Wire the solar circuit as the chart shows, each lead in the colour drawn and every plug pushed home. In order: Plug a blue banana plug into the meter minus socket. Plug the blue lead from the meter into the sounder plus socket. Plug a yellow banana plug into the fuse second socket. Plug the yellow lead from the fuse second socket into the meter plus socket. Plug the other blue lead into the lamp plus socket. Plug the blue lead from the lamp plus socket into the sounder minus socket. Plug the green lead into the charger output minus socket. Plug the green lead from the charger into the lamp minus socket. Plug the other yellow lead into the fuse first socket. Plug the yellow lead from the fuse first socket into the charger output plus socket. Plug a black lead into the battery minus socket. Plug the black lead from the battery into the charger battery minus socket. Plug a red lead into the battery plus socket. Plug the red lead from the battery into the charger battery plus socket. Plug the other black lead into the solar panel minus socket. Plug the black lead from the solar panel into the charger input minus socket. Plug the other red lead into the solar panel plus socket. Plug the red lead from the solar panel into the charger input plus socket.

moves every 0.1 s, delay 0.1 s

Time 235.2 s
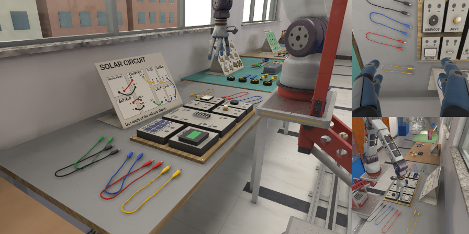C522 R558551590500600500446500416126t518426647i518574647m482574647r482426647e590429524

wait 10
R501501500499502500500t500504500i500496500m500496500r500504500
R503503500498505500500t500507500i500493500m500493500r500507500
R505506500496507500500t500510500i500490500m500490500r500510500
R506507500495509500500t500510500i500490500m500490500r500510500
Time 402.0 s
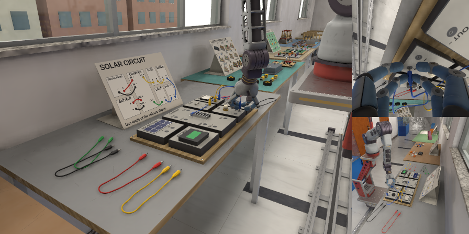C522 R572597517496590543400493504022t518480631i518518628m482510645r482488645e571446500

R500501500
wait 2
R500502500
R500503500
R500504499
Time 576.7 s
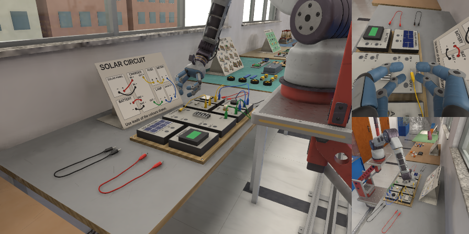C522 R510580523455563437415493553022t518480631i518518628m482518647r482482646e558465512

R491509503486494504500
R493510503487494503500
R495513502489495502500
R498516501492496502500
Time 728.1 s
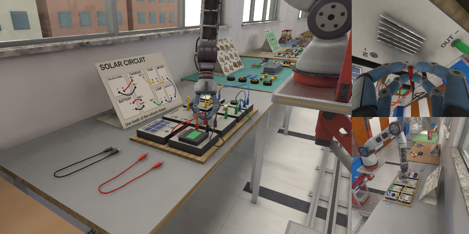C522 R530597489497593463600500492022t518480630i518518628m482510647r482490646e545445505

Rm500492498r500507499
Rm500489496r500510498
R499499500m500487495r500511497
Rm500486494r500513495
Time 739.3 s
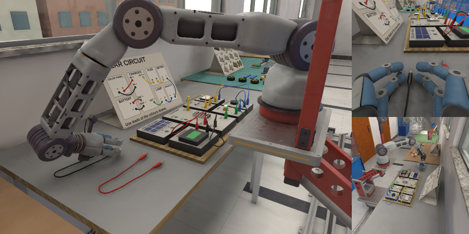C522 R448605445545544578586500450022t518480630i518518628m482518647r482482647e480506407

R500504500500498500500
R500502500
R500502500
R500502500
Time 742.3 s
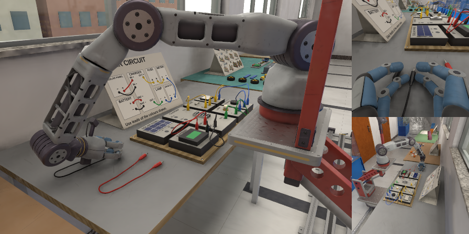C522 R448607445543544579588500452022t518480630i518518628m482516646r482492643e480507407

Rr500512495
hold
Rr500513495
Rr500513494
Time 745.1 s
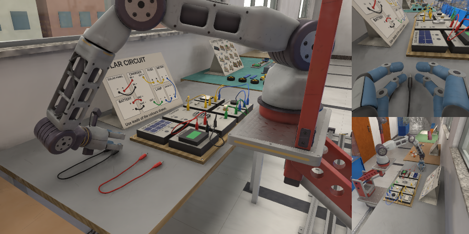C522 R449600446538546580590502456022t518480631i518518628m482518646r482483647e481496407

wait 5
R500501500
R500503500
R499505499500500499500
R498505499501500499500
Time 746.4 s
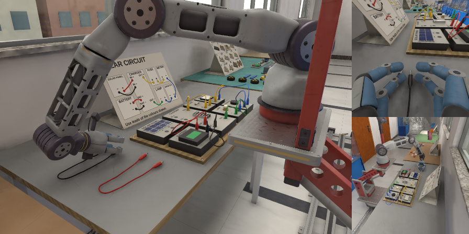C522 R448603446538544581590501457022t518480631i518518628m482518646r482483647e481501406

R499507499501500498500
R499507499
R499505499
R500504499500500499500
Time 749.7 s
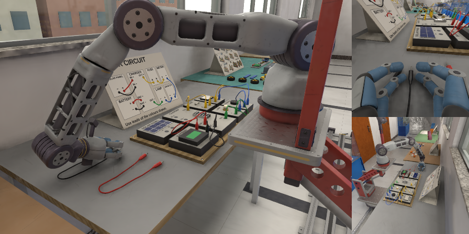C522 R447607445540542581590498457022t518480631i518518628m482520647r482483647e480506406

Rm500498499r500497501
Rr500495501
Rr500494500
Rr500493500
Rr500493500
Rr500493501
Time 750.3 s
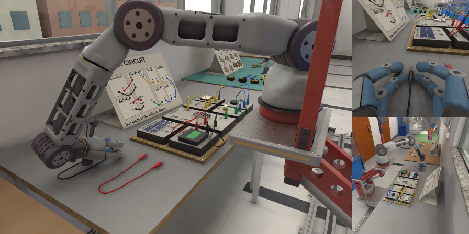C522 R448607445540542581590498457022t518480630i518518628m482518647r482482646e480506406

Rr500493502
Rr500495503
Rr500498503
R500502500500500500500r500500502
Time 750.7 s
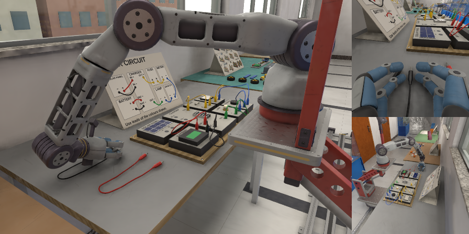C522 R448607445540542581590497457022t518480630i518518628m482518647r482482646e480506406

R501502500500500501500r500500502
R501502501r500499502
Rr500498502
Rr500497502
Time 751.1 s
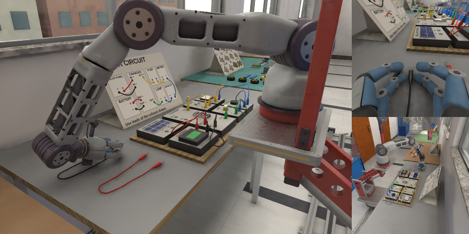C522 R447607445539543581590499457022t518480631i518518628m482518647r482483647e480506405

Rr500496501
Rr500495500
Rr500494499
Rr500493499
Rr500493500
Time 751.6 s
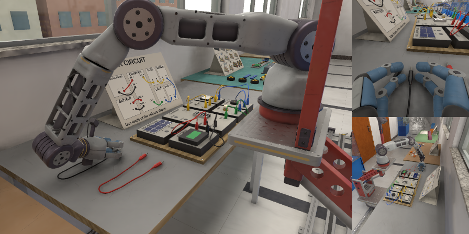C522 R448607445540543581590499457022t518480631i518518628m482518646r482482645e480506406

Rm500499500r500496501
Rm500486495r500512497
Rr500513497
Rr500512497
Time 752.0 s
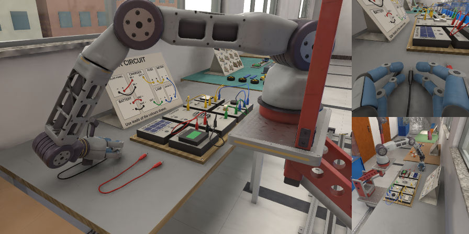C522 R448607445540543581590498457022t518480630i518518628m482510644r482485644e480506406

Rr500507498
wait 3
Rr499506498
hold
hold
R500496501r499506499
R501490502499499501500r499506499
R502484503499498501500r499506498
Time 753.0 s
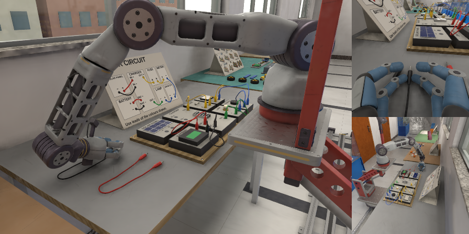C522 R448606446539543581590498457022t518480631i518518628m482509644r482486645e480504406

R504482503498497502500r499506498
R506482504497495502500m501494498r499506498
R507482506495493503500m501494498r499506498
R509484507494492504500m501494498r499506498
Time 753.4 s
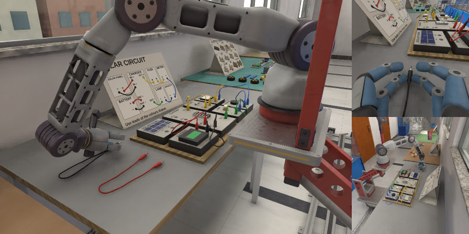C522 R449599447533547582593500462022t518480631i518518628m482510644r482486645e483491407

R511486507494493504500m501493497r499506498
R513487507493493504500
R514487508492493505500
R514484509491494506500
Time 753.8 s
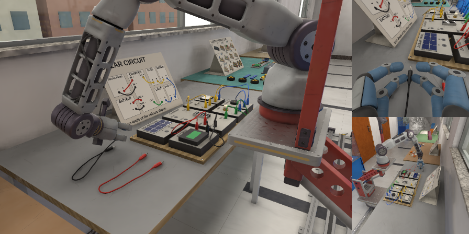C522 R453594450522556580596502472022t518480631i518518628m482509644r482486645e488476409

R514483510490494507500
R515483511489495507500
R517484511488495507500
R517486512488495508500
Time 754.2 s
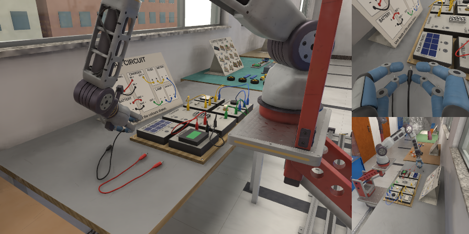C522 R459588454510568572598508480022t518480631i518518628m482509644r482486645e497459415

R519487514488495508500
R520490514487495508500
R522491513487495508500
R523492512486496508500
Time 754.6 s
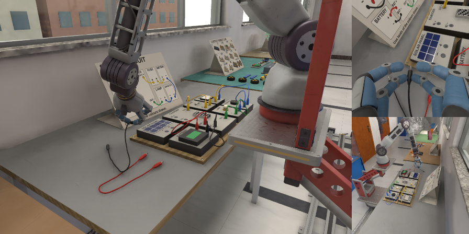C522 R466584459496580560598516485022t518480631i518518628m482509644r482486645e508445424

R523493512486497507500
R522493513485499507500
R522493513484500507500
R522493512484501507500
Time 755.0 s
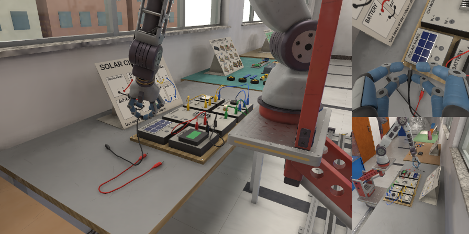C522 R475581464486590542596523484022t518480631i518518628m482509644r482486645e519435435

R522495510484502506500
R520498508483504505500
R518501507482505504500
R515502506482505504500
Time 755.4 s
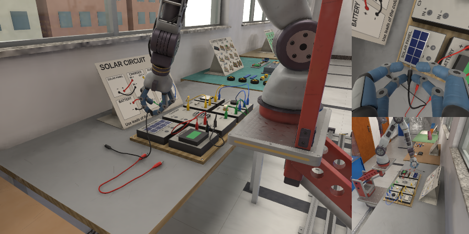C522 R483579467479596521593526475022t518480631i518518628m482509644r482486645e529431445

R512503507482505504500
R510503507482505505500
R509504507483504504500
R507507507483502504500
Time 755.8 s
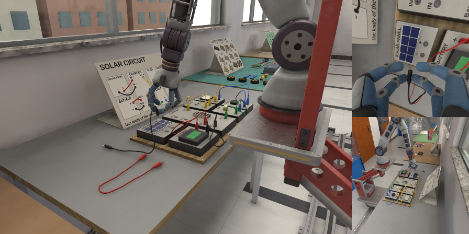C522 R488580469474597498590523462022t518480631i518518628m482509644r482486645e533431456

R507511508483500502500
R510514509482498501500
R513515508482498500500
R513518507485498500500
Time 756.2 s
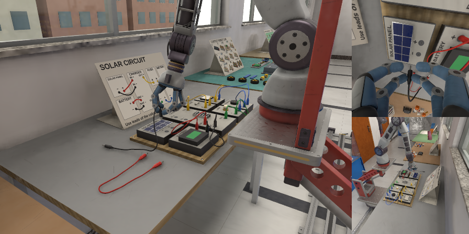C522 R491585471472593475589516458022t518480631i518518628m482509644r482486645e532438470

R511520505489499499500
R507518503494499499500
R504514501
R502507500499500500500
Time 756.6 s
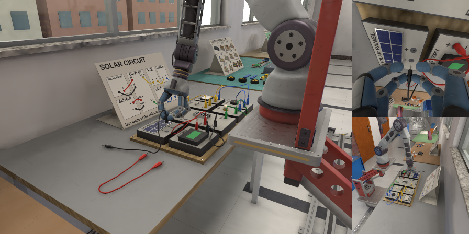C522 R495592473474589462590509458022t518480631i518518628m482509644r482486645e529445479

hold
hold
hold
hold
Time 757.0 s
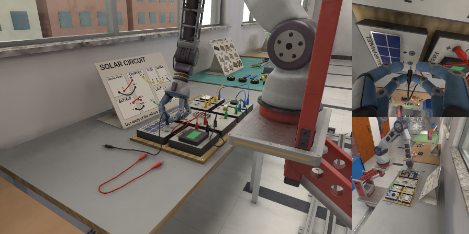C522 R496593473474589462590509458022t518480631i518518628m482509644r482486645e529446480

hold
hold
hold
hold
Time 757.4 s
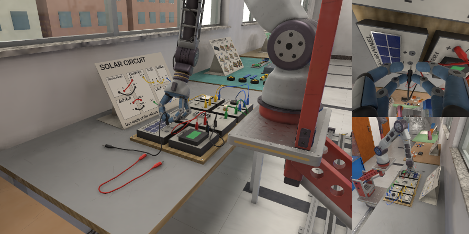C522 R496593473474589462590509458022t518480631i518518628m482509644r482486645e529446480

hold
hold
hold
hold
R499502499500500501500
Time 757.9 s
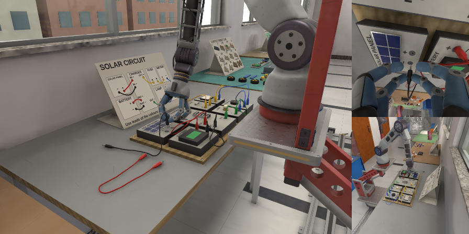C522 R496593473474589462590509458022t518480631i518518628m482509644r482486645e529446480

R499503499499500502500
R500504499
R500504500499500502500
R499504499499500503500
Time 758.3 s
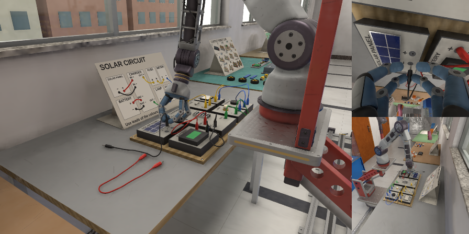C522 R495594472472588461590510458022t518480631i518518628m482509644r482486645e528448482

R499504499498500503500
R500503499
R500503500
R500502500
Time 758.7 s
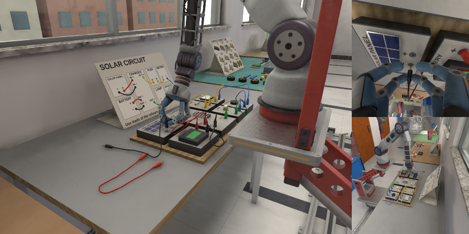C522 R495596472469586459590512457022t518480631i518518628m482509644r482486645e528449483

R500503500
hold
R500502500
R500502500
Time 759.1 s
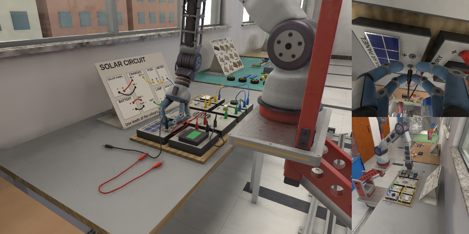C522 R495597472469586459590512457022t518480631i518518628m482509644r482486645e528450484

R500503500
hold
hold
hold
R500502500
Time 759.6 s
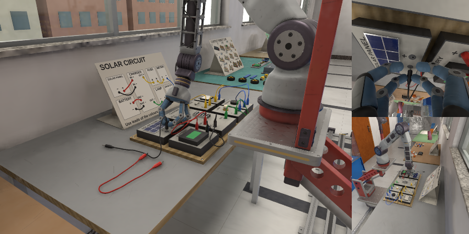C522 R495597472469586459590512457022t518480631i518518628m482509644r482486645e527451484

R500503500
R499504500
R499504500
R500504500
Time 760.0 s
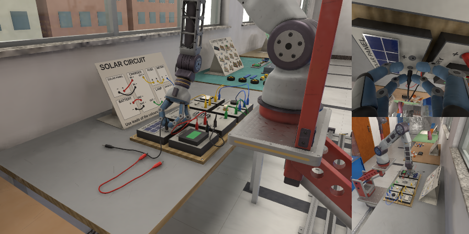C522 R495598472469586459590512457022t518480631i518518628m482508643r482486645e527452485

R500504499
hold
hold
hold
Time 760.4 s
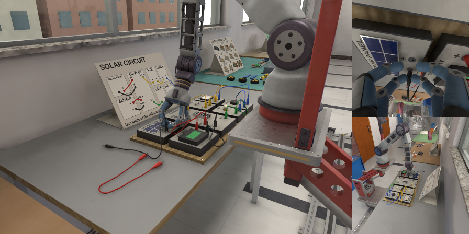C522 R495599472469586459590512457022t518480631i518518628m482508643r482486645e526452485

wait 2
Rm500508500r500494500
Rm500507499r500491500
Rr500492499
Rm500510501r500496500
Rm500506503r500502501
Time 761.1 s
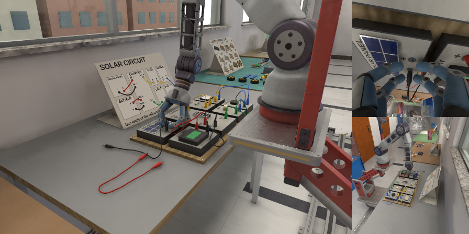C522 R495599472469586459590512457022t518480631i518518628m482514642r482478645e526452485

Rm500502503r500504502
hold
Rm500498502
hold
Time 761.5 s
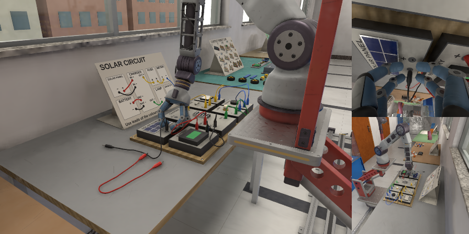C522 R495599472469586459590512457022t518480630i518518628m482518645r482481646e526452485

hold
R500499500501500498500
R499497500501500497500
R498495500502500495500
R498494500503500493500
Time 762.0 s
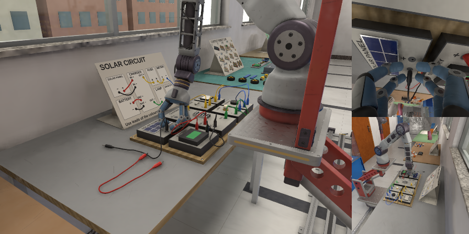C522 R495599472472587460590510457022t518480631i518518628m482518647r482482646e526451483

R499493500503500492500
R499493500503500492500
R499494500503500494500
R498496500503500496500
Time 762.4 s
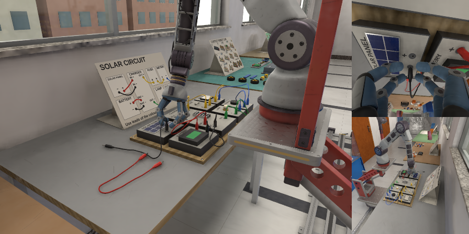C522 R495596472481591464591502458022t518480631i518518628m482518647r482482646e525447477

R499497500
R499499500
R500500500500500499500
hold
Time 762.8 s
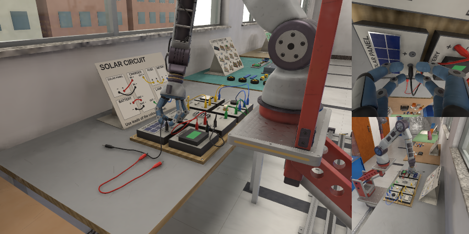C522 R494595472483593466591501458022t518480631i518518628m482518647r482482646e525446476

hold
hold
Rm500491500r500509500
hold
Rm500490499r500510499
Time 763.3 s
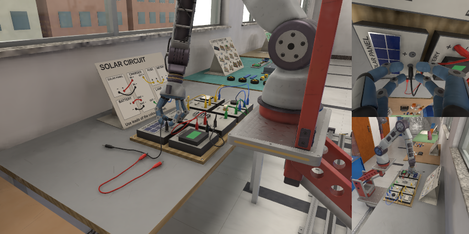C522 R494595472484593466591500458022t518480631i518518628m482514647r482485647e525446476

Rm500492498r500507499
Rm500488496r500510497
Rm500486495r500513496
Rm500486494r500514494
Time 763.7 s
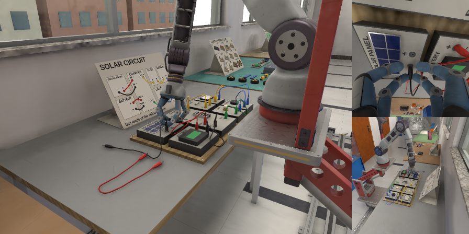C522 R494595472484593466591500458022t518480631i518518628m482511647r482489647e525446476

Rm500485493r500515493
Rr500515493
Rr500515493
hold
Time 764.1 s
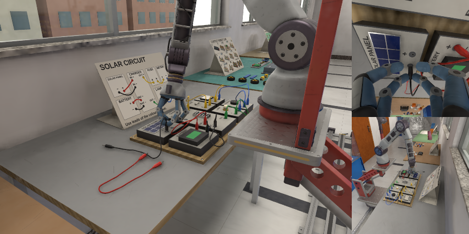C522 R494595472484593466591500458022t518480631i518518628m482510647r482490647e525446476

hold
R500502499
R500503499
R500504499
R500505500
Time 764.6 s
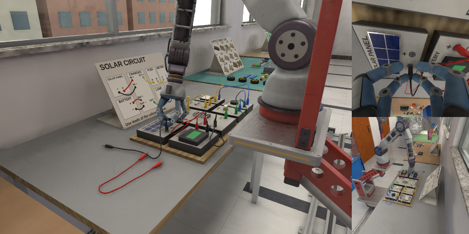C522 R494596472484593466591500458022t518480630i518518628m482511647r482490647e524447476

R500506500500500500500
R499506500
R499506500
R500506500
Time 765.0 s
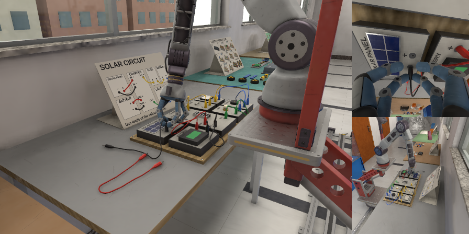C522 R494597472484592466591500458022t518480630i518518628m482511647r482490646e524448477

R500507500m500492498r500506498
R500507500m500488496r500509497
Rr500512496
Rm500487496
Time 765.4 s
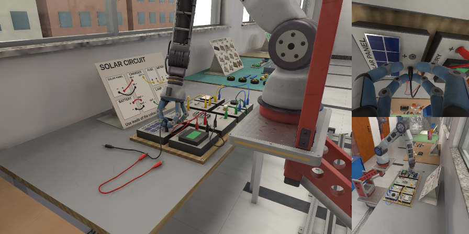C522 R494597472483592465591500458022t518480630i518518628m482511647r482490646e524448478

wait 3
R500503500
R500500499
R500498499
R500496500
